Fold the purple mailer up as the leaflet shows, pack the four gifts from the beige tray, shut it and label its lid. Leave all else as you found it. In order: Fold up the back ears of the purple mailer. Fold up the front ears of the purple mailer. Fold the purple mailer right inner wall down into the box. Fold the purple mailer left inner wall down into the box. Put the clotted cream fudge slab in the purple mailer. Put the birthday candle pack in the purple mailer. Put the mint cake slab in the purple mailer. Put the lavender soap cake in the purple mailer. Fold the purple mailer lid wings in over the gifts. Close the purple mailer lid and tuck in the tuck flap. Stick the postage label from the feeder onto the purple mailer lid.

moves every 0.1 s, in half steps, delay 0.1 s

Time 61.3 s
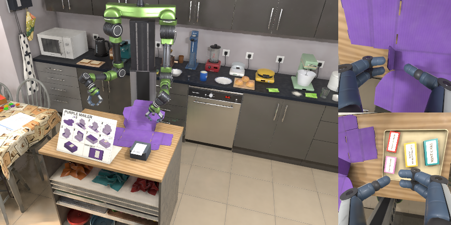C532 R354781719507594468402513516016t500483630i512516631m488516631e390741804 L475796688500600500401500515036t500527629i512474630m488474630e495737771

L503562513
L503548507
L502528502
hold
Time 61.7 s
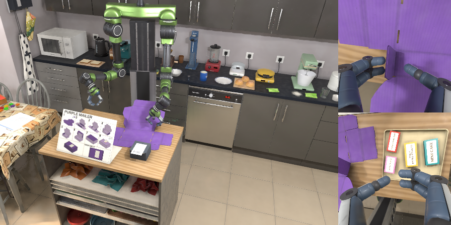C532 R354781719507594468402513516016t500483630i512516631m488516631e390741804 L475805690500600500401500515036t500527629i512474630m488474630e495738773

hold
hold
Lt500496500i500504500m500504500
Lt500495500i500505500m500505500
Lt500495500i500505500m500505500
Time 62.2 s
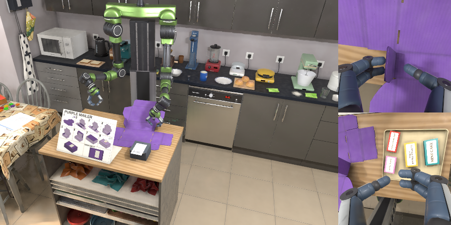C532 R354781719507594468402513516016t500483630i512516631m488516631e390741804 L475806690500600500401500515035t500526629i512475630m488474630e495738773

Lt500495500i500505500m500505500
Lt500495500i500505500m500505500
Lt500495500i500505500m500505500
Lt500495500i500505500m500505500
